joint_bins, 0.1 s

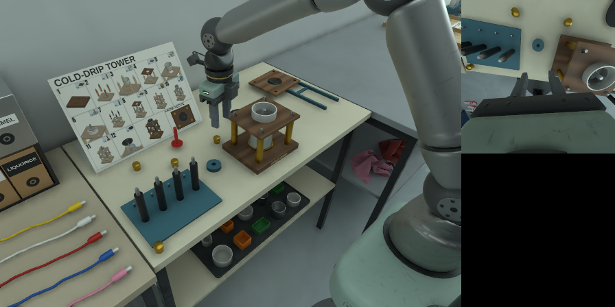R joints -9 30 6 91 -4 60 1, 569 127 205, -2 0 -100, 27 -96 0, 43. Torso joints 519. Base. Camera 30 561 690, 57 -49 -66, -65 -76 1

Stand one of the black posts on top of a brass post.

121 131 131 125 125 127 127 99 128 128 128 128
